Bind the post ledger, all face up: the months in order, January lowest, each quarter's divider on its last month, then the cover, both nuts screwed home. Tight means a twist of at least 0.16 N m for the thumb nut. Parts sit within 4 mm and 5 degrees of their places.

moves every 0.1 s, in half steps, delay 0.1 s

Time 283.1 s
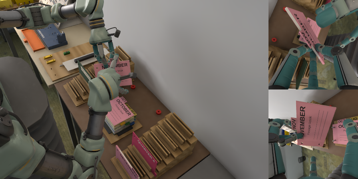C547 R486654410501556583480581445142t500415645i573543645m427542645e467672317 L479652426525583450497449414000t500512646i505497646m495497646e400627466

hold
hold
hold
hold
hold
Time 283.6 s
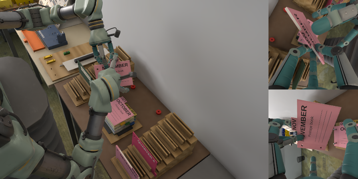C547 R486655412501555584483583446142t500415645i573543645m427542645e465673317 L480652425526582449500447415000t500512646i505497646m495497646e399628466

L500498496
R500498496500498500500
hold
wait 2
R499496497
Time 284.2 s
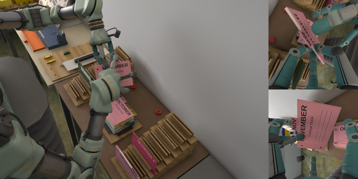C547 R486655411500555584483583446142t500415645i573543645m427542645e466673317 L480653425526582449500447415000t500512646i505497646m495497646e399628466

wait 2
R497502505500504504500
R496508516498506508500
R496516527497508510500e480500530
R497518534497506510500e480500535
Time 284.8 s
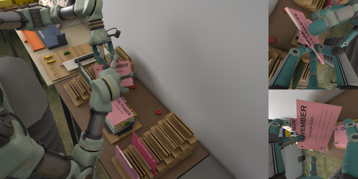C547 R486656413500555583480582446142t500415645i573543645m427542645e465673318 L480653425526582449500447415000t500512646i505497646m495497646e399628466

R497518532
R498514526
R499508515
hold
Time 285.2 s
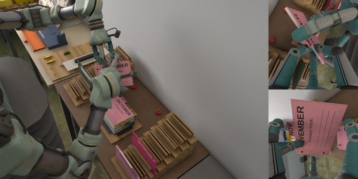C547 R486659418500556583476581446142t500415645i573543645m427542645e462673322 L480653425526582449500447415000t500512646i505497646m495497646e399628466

hold
hold
Rt500504502i497498501m505497502
Rt500501500i498498500m505497501
Ri498498500m505497501
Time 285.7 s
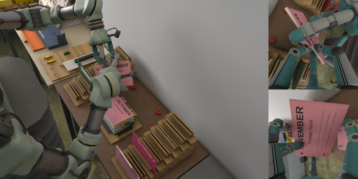C547 R486659418500556583476581446142t500416645i573543645m427542645e462673323 L480652425526582449500447415000t500512646i505497646m495497646e399628466

Rt500499499i497498500m504498501
Rt500501500i496498501m504498501
Rt500502501i495497501
Rt500503501i495497501m502499500
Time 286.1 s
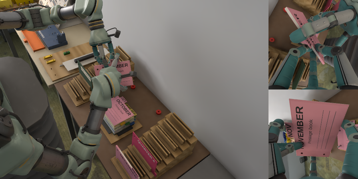C547 R486659418500556583476581446142t500417645i568540646m434538647e462673323 L480653425526582449500447415000t500512646i505497646m495497646e399628466

hold
Ri496497501m501499500
Rt500502500i495497500
Rt500500499m501498500
Rt500498498m502498500
Ri496497501
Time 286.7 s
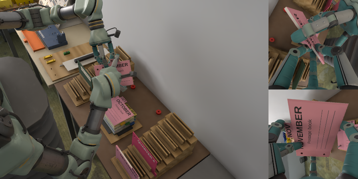C547 R486659418500556583476581446138t500419645i565538646m435537646e462673323 L480652425526582449500447415000t500512646i505497646m495497646e399628466

Rt500500499
Rt500506501i492495501m504498501
Rt500508502i491494502m506497501
Rt500511503m507497502
Rt500511503m507497502
Rm508496502
Ri491492502m508495502
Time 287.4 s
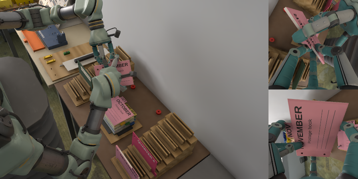C547 R486659418500556583476581446134t500422645i564538645m437537647e462673323 L480652425526582449500447415000t500512646i505497646m495497646e399628466

R499498497t500508502m508494502
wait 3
L500498496t500487493i483510488m516509489
R500500496 L500500496t500501500i499500500m501500500
Lt500501500i501499500m499499500
R500500496 L499502493t500502500i502499500m498499500
R500500496 Lt500503499i503499499m497499499
R501502494 Lt500508500i510495500m491496500
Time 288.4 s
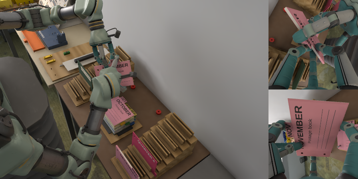C547 R486660418500556583476581446134t500422645i564538645m437537647e462673322 L480653425526582449500447415006t500515646i507495647m493495646e399628466

R502508487497504501500 L500500496t500510500i513493499m488494500
R505516480494508504500 L499498497t500505501i512494500
R510524471486518511500e490504497 L496488503t500500501i506497500
R513530464476530517500e487502509 L490478511t500498500m498499500
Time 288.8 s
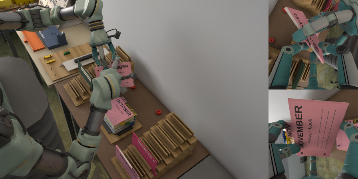C547 R486661417501557582475580445134t500422645i564538645m437537647e461673321 L480653425526582449500447415027t500524646i518489646m483490646e399628465

R515532461466544523500e482496531 L479466523504504502500i500501500
R518532460457554528500e480490555 L464462536508510502500
R519532458453560532500e481484571 L445468548519520503500
R520530459450562533500e494478571 L424480558527528504500
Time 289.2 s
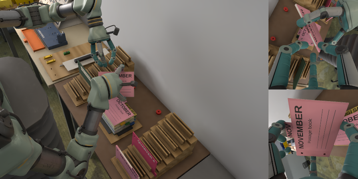C547 R489667412509569572457568441134t500422645i564538645m437537647e458673324 L478650427525583450499448414028t500522646i520489646m481489646e397625468

R520532459448564532500e506474570 L411494563536536504500
R522530460448564532500e522470560 L404502562539542506500
R520526465454558529500e570466526 L417506550538540505500
R520522468461550525500e632456485 L432508538533536505500
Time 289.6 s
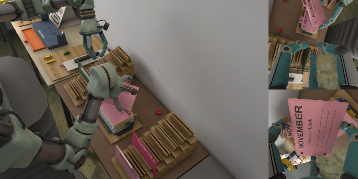C547 R492673405514587548428542445134t500422645i564538645m437537647e458670334 L465648437517590460485462409028t500522646i520489646m481489646e390618472

R521522470464546522500e673440458 L447508525530532506500
R521530466463546524500e681422456 L454510520532534507500
R520540465460550527500e659410467 L456512516537540507500
R515552470460550527500e614422485 L456516516539542506500
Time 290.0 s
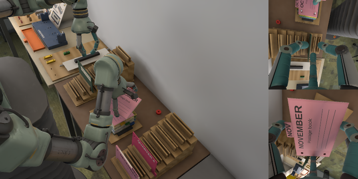C547 R494676401513595529413524457134t500422645i564538645m437537647e478663330 L456650443509596472471476408028t500522646i520489646m481489646e386615474

R508560479463546524500e568444503 L457516514539542506500
R503558490473536518500e530470512 L462514513533536505500
R499550497482526513500e509486513 L470510507527528504500
R498532499 L482504505517518502500
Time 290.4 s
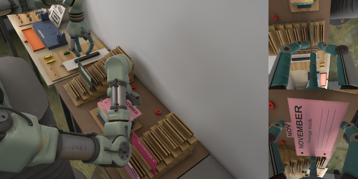C547 R496686397503600505402504479134t500422645i564538645m437536647e493653329 L449653446501600492450494414028t500522646i520489646m481489646e385613475

hold
L496498498
hold
R499496497500500500500
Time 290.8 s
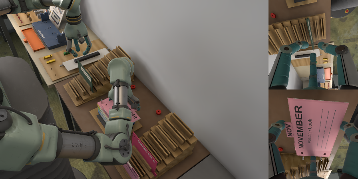C547 R496690397500600500401500485134t500422645i564538645m437536647e493652329 L447654448500600500443500418028t500522646i520489646m481489646e385612475

hold
hold
R491496509e505492513 Lt500504500i502498500m497499500
R482496522e508482524 Lt500512500i510494500m490494500
R472496538e508474538 Lt500520500i517490500m483490500
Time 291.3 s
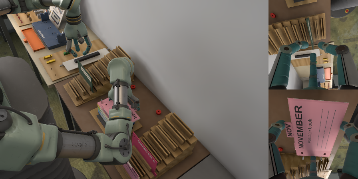C547 R495690398500600500401500486134t500422645i564538645m437536647e493652330 L447654448500600500443500418031t500524646i520488646m480488646e385612475

R468496547e505472545 Lt500524500i522487500m478487500
R469496545e497478546 Lt500526500i524486500m476486500
R473496536 Lt500527500i524486500m475486500
R481498524 Lt500528500i524486500m476486500
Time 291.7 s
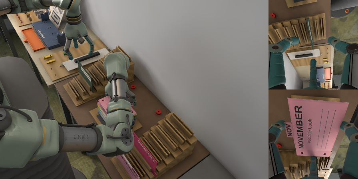C547 R491690404500600500401500485134t500422645i564538645m437536647e494648335 L447654448500600500443500418089t500553647i545474647m455474647e385612475

R489498513 Lt500517500i518490500m482490500
R494500504 Lt500511499
R496502500 Lt500504500
R499504497
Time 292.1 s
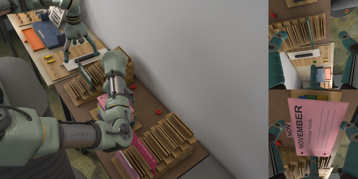C547 R489691407500600500401500485134t500422645i564538645m437536647e493648338 L447654448500600500443500418137t500576647i566462647m434462647e385612475

R499504497 Lt500500501
R499504497 Lt500499500
R499502497
hold
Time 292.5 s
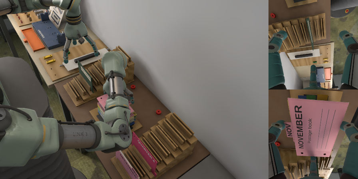C547 R489692407500600500401500485134t500422645i564538645m437536647e493648338 L447654448500600500443500418138t500577647i567462647m433462647e385612475

hold
hold
hold
R499506497
R500516496
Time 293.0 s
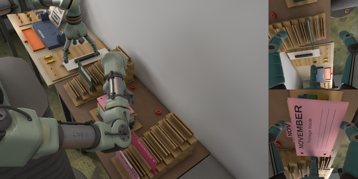C547 R489692407500600500401500485134t500422645i564538645m438536647e492649338 L447654448500600500443500418138t500577647i567462647m433462647e385612475

R500526496
R500526496
R499522497
R499514497
